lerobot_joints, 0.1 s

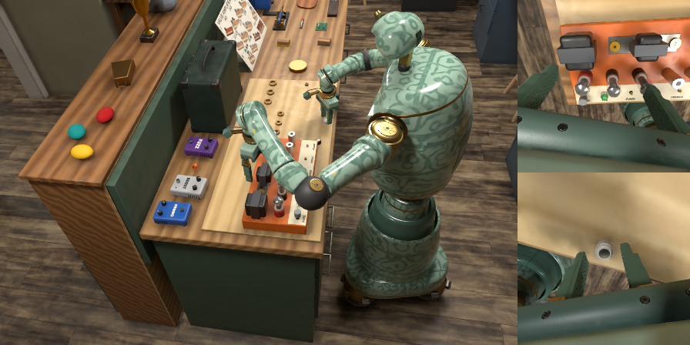R joints 64 34 -65 123 116 -137 -97, 395 -125 841, 0 0 -100, 74 -67 0, 43. L joints 112 74 -81 108 151 -138 88, 440 400 1043, 0 0 -100, 0 -100 0, 110. Torso joints 255. Base. Camera -83 1254 2079, 36 -58 -73, -89 -44 -8
{"right_j1.pos": 63.7, "right_j2.pos": 33.7, "right_j3.pos": -65.4, "right_j4.pos": 123.3, "right_j5.pos": 116.3, "right_j6.pos": -137.0, "right_j7.pos": -97.4, "right_grip.pos": 39, "left_j1.pos": 112.4, "left_j2.pos": 74.2, "left_j3.pos": -81.1, "left_j4.pos": 107.8, "left_j5.pos": 151.4, "left_j6.pos": -137.6, "left_j7.pos": 87.6, "left_grip.pos": 100, "t1.pos": 255.3, "forward.pos": 0.0, "left.pos": 0.0, "turn_left.pos": 0.0}

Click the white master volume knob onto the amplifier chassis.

{"right_j1.pos": 61.9, "right_j2.pos": 33.5, "right_j3.pos": -65.0, "right_j4.pos": 122.7, "right_j5.pos": 114.1, "right_j6.pos": -136.6, "right_j7.pos": -98.8, "right_grip.pos": 39, "left_j1.pos": 112.4, "left_j2.pos": 74.2, "left_j3.pos": -81.1, "left_j4.pos": 107.8, "left_j5.pos": 151.4, "left_j6.pos": -137.6, "left_j7.pos": 87.6, "left_grip.pos": 100, "t1.pos": 255.3, "forward.pos": 0.0, "left.pos": 0.0, "turn_left.pos": 0.0}
